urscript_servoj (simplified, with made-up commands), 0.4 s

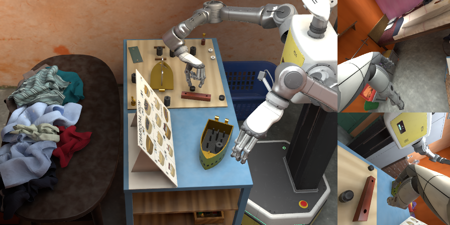R joints 57 49 -45 106 127 -80 -94, 513 -68 113, 1 48 -88, -86 46 24, 18, tips 15 26 134, 17 75 136, 7 47 80, -11 43 71. L joints 53 117 -24 109 92 -91 56, 460 603 467, 0 0 -100, -77 -64 0, 104, tips 9 10 133, 25 -112 135, 7 -113 135, -11 -113 131. Torso joints 629. Base. Camera 797 1433 1446, -8 -70 -71, -100 8 3
right: servoj([0.9919, 0.8579, -0.7869, 1.8553, 2.2239, -1.3999, -1.6452])
right: rq_move(210)
right: set_thumb([0.015, 0.026, 0.134])
right: set_index([0.017, 0.075, 0.136])
right: set_middle([0.007, 0.047, 0.080])
right: set_ring([-0.011, 0.043, 0.071])
left: servoj([0.9300, 2.0442, -0.4174, 1.8940, 1.6012, -1.5847, 0.9852])
left: rq_move(0)
left: set_thumb([0.009, 0.010, 0.133])
left: set_index([0.025, -0.112, 0.135])
left: set_middle([0.007, -0.113, 0.135])
left: set_ring([-0.011, -0.113, 0.131])
set_torso([0.629])
set_base([0.000, 0.000, 0.0000])

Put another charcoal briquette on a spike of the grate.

right: servoj([0.9502, 1.0637, -0.7709, 1.8545, 2.2412, -1.3796, -1.5264])
right: rq_move(209)
right: set_index([0.016, 0.074, 0.136])
left: servoj([0.9289, 2.0457, -0.4201, 1.8951, 1.6009, -1.5811, 0.9852])
set_torso([0.630])
set_base([0.000, 0.000, 0.0003])
